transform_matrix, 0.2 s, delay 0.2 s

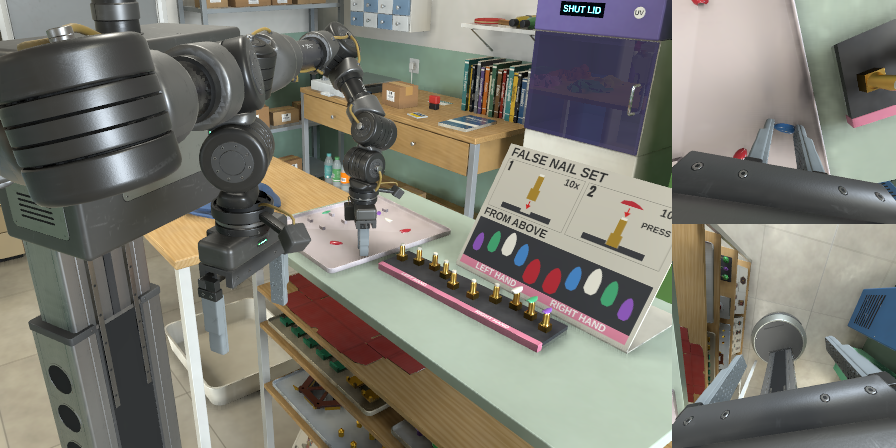R 362 -136 1097, 0 0 -100, 0 -100 0, 110. L 182 525 866, 0 0 -100, 56 -83 0, 28. Base. Camera 754 -617 1489, -45 80 -40, 87 49 -1
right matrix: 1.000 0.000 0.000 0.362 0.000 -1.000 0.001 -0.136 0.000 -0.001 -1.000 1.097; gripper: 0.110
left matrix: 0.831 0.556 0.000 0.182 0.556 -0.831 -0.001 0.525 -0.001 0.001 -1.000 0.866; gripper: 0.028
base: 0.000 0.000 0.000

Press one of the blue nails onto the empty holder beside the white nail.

right matrix: 1.000 0.000 0.000 0.362 0.000 -1.000 0.000 -0.135 0.000 0.000 -1.000 1.097
left matrix: 0.833 0.553 0.000 0.183 0.553 -0.833 0.000 0.525 0.000 0.000 -1.000 0.880; gripper: 0.022
